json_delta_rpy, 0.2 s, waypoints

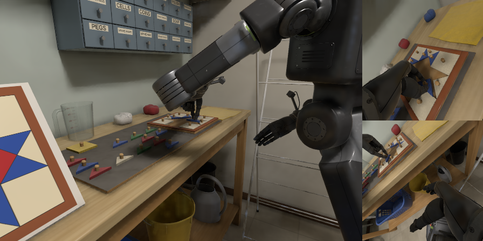R 255 -8 -9, -21 87 -45, 91 0 -42, 96, tips 15 -12 123, 21 106 124, 4 106 125, -13 107 122, -28 104 102. L 484 213 58, 0 0 -100, -100 -8 0, 1, tips 15 -35 124, 16 -58 125, 7 -44 68, -10 -41 61, -22 -40 55. Base. Camera -390 665 305, 88 -39 -26, -41 -91 -1

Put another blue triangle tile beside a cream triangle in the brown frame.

{"right": {"position": {"x": 0.1, "y": 0.0, "z": 0.0}}, "left": {"position": {"x": -0.8, "y": -0.5, "z": -2.2}, "grip": 0.00, "thumb": {"thumb_x": 0.6, "thumb_y": -4.2, "thumb_z": -1.1}, "index": {"index_x": 0.9, "index_y": 3.8, "index_z": -0.7}, "middle": {"middle_x": -0.1, "middle_y": 0.2, "middle_z": 0.6}, "ring": {"ring_x": -0.9, "ring_y": 0.5, "ring_z": 0.5}, "little": {"little_x": 0.3, "little_y": 0.0, "little_z": -0.1}}, "base": {"forward": 0.0, "left": -0.1, "turn_left": 0.0}}
